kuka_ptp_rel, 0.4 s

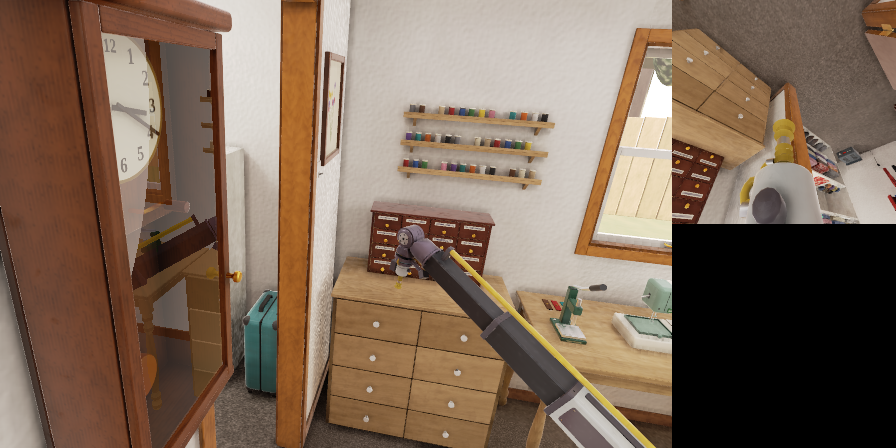R joints -7 115 204 231 0 -107 -6, 901 100 1163, 13 2 -99, -22 97 -1, 40. Torso joints 470. Camera 16 995 1818, 77 -54 -34, -56 -83 6

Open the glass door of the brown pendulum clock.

PTP_REL {A1 -4.73, A2 3.33, A3 -17.9, A4 -18.4, A5 -0.40, A6 5.09, A7 -9.44}
